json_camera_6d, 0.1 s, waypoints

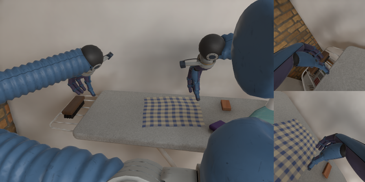R 235 7 968, 4 91 42, -7 -41 91, 63, tips 15 -2 143, 23 76 142, 6 76 142, -10 77 137. L -209 1 1019, 12 73 68, 85 28 -45, 42, tips 15 -13 144, 23 -70 142, 6 -70 142, -11 -71 137. Camera 1407, -3 -90 -44
{"right": {"position": [0.235, 0.007, 0.968], "rotation": [-0.997, 0.061, -0.045, -0.066, -0.412, 0.909], "gripper": 0.063, "thumb": [0.015, -0.002, 0.143], "index": [0.023, 0.076, 0.142], "middle": [0.006, 0.076, 0.142], "ring": [-0.010, 0.077, 0.137]}, "left": {"position": [-0.209, 0.001, 1.019], "rotation": [0.519, -0.626, 0.582, 0.847, 0.281, -0.452], "gripper": 0.042, "thumb": [0.015, -0.013, 0.144], "index": [0.023, -0.070, 0.142], "middle": [0.006, -0.070, 0.142], "ring": [-0.011, -0.071, 0.137]}}

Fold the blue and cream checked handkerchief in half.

{"right": {"position": [0.235, 0.010, 0.969], "rotation": [-0.997, 0.060, -0.045, -0.066, -0.413, 0.908], "gripper": 0.053, "thumb": [0.015, 0.005, 0.143], "index": [0.023, 0.072, 0.142], "middle": [0.006, 0.072, 0.142], "ring": [-0.010, 0.073, 0.137]}, "left": {"position": [-0.177, 0.001, 1.014], "rotation": [0.653, -0.554, 0.516, 0.745, 0.348, -0.570], "gripper": 0.043, "thumb": [0.015, -0.012, 0.144], "index": [0.023, -0.070, 0.142], "middle": [0.006, -0.070, 0.142], "ring": [-0.011, -0.071, 0.137]}}
